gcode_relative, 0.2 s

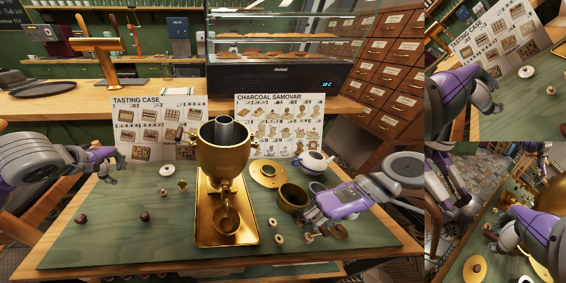R 328 -337 59, 0 0 -100, 9 100 0, 28, tips 15 25 124, 24 68 125, 7 68 125, -10 40 66. L 531 244 128, 9 -1 -100, -99 9 -9, 37, tips 15 -21 124, 24 -73 125, 6 -72 125, -10 -40 66. Base. Head -8 37. Camera 195 -12 479, 79 -11 -60, -14 -99 0

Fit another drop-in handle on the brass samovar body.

T1 G91 G1 X0.0 Y0.0 Z0.0 A0.0 B0.0 C0.0 S20.3
T1 M100 (thumb) 0.1 2.3 0.0
T1 M100 (index) 0.0 -3.6 0.1
T1 M100 (middle) 0.0 -3.6 0.0
T2 G91 G1 X0.0 Y0.0 Z0.0 A0.0 B0.0 C0.0 S36.8
